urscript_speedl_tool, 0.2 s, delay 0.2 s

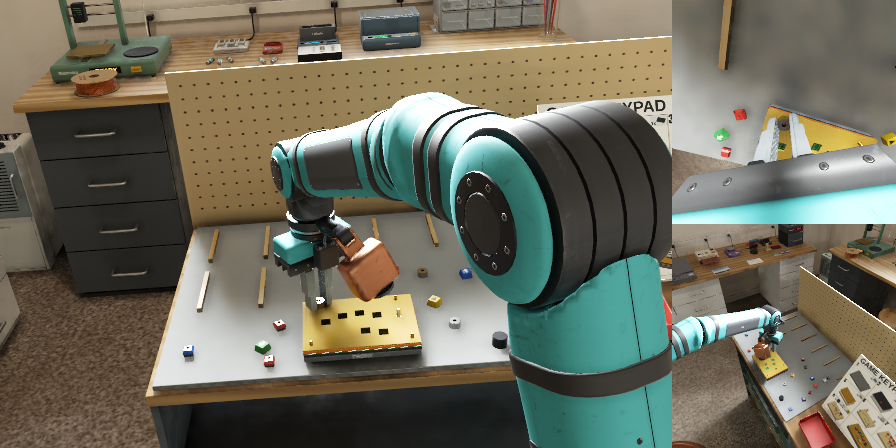R -67 626 890, 0 100 0, 83 0 56, 16. Base. Camera 1412, -3 49 87, 100 6 0

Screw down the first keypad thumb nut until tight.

speedl(in_tool([0.000, 0.000, 0.000, 0.01, 0.01, 0.00]), a=5)
rq_move(183)
set_base([0.000, 0.000, 0.00])
